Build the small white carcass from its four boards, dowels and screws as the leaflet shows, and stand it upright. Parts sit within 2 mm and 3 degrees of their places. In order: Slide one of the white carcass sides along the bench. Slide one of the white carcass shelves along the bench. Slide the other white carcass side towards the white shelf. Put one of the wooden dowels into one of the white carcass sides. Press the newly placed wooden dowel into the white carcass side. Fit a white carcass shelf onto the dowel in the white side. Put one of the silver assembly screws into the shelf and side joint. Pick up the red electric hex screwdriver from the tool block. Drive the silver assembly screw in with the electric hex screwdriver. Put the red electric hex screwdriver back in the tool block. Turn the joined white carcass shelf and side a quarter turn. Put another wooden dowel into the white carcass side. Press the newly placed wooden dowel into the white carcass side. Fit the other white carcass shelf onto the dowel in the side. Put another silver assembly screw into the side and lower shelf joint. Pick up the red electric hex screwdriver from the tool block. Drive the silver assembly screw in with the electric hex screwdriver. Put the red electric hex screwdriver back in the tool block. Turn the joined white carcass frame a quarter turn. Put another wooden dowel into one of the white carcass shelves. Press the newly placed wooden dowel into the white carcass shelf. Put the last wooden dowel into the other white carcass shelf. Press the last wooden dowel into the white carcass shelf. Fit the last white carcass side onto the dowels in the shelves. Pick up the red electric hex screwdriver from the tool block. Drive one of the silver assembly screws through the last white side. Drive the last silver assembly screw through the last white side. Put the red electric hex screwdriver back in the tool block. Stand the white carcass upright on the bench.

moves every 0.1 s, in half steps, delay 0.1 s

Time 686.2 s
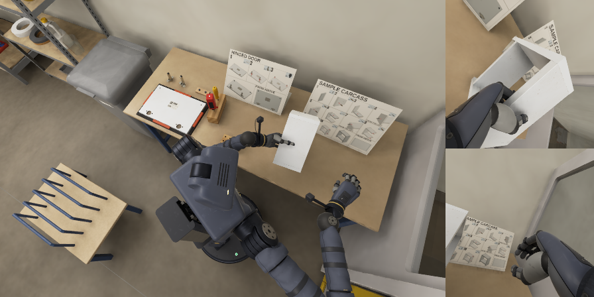C566 R593742315528574561563438546021t515529624i521565625m504565625r487566622l472568609e557714194 L551755366591501459472427438009t516467624i521442625m507443625r488445622l472445609e442791372

L511504525466500515500e529490517
L511510523468500515500i499523489r501511495l501503499
L511516523470500516500
L510520521472500516500t508453472i499520490
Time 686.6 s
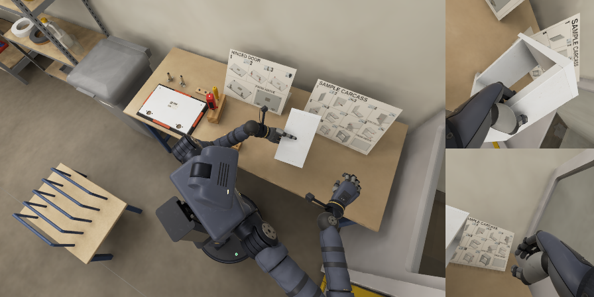C566 R593742315528574561563438546021t515529624i521565625m504565625r487566622l472568609e557714194 L554755373591500459481412457009t515468624i521444624m507443625r488444622l472443610e448788376

L510526519474500515500
L508532518474502515500t509451471i499516492m498514493e504494509
L507536514476502515500t508449471i499519490m498513493r501508497e499494516
L508540512480500516500
